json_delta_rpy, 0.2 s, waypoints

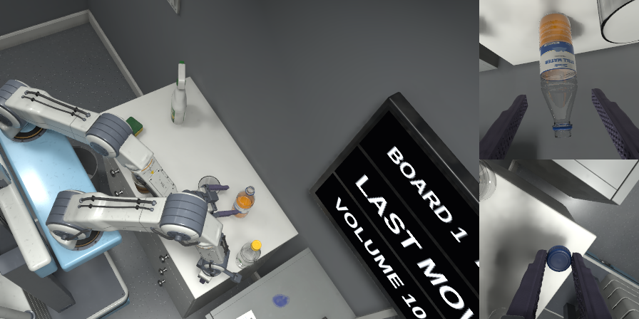R 553 -450 902, -1 1 -100, -90 -44 0, 30. L 734 -290 988, 81 -16 -57, 20 98 0, 80. Camera 269 -610 2326, 38 28 -88, 82 -54 18

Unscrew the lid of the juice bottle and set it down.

{"right": {"position": {"x": -0.4, "y": 1.9, "z": -53.2}, "rotation": {"roll": -0.2, "pitch": -0.2, "yaw": 0.0}, "grip": 0.00}, "left": {"position": {"x": 0.2, "y": 0.1, "z": -0.2}}}
